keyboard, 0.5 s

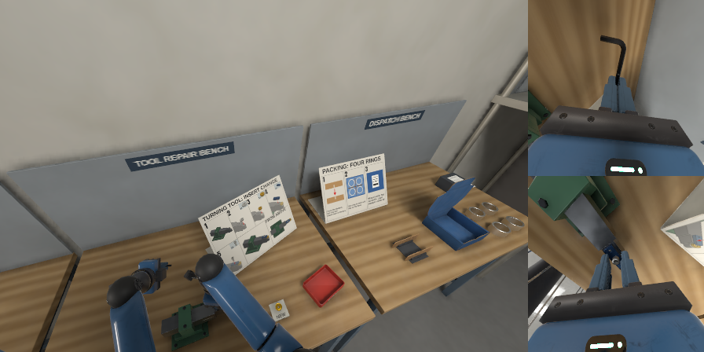R -150 762 278, 0 100 0, 11 0 99, 21. L -374 724 379, -5 73 68, -6 -68 73, 6. Base. Camera 860, 0 62 79, 100 0 0

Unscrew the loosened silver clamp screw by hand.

R> q6 x11 L> x6
